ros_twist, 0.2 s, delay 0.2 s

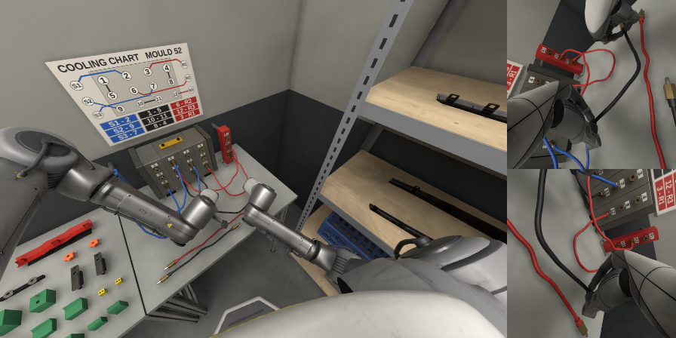R 573 -194 49, 23 -44 -87, 90 43 3, 0, tips 18 39 123, 19 60 124, 7 49 67, -11 47 60. L 543 43 82, 20 35 -92, -87 50 0, 0, tips 18 -38 122, 19 -60 124, 7 -49 69, -11 -46 61. Base. Camera 131 -26 715, 65 -22 -73, -32 -95 0

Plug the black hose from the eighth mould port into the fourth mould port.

right_twist: {linear: {x: 0.016, y: 0.022, z: 0.094}, angular: {x: 0.01, y: 0.00, z: 0.19}}
right_gripper: {position: 0.000}
right_thumb: {thumb_x: 0.000, thumb_y: 0.000, thumb_z: 0.000}
right_index: {index_x: 0.000, index_y: 0.000, index_z: 0.000}
right_middle: {middle_x: 0.000, middle_y: 0.000, middle_z: 0.000}
right_ring: {ring_x: 0.000, ring_y: 0.000, ring_z: 0.000}
left_twist: {linear: {x: 0.034, y: -0.019, z: 0.085}, angular: {x: 0.04, y: -0.02, z: -0.18}}
left_gripper: {position: 0.000}
left_thumb: {thumb_x: 0.000, thumb_y: 0.000, thumb_z: 0.000}
left_index: {index_x: 0.000, index_y: 0.000, index_z: 0.000}
left_middle: {middle_x: 0.000, middle_y: 0.000, middle_z: 0.000}
left_ring: {ring_x: 0.000, ring_y: 0.000, ring_z: 0.000}
cmd_vel: {linear: {x: 0.000, y: 0.000}, angular: {z: 0.00}}
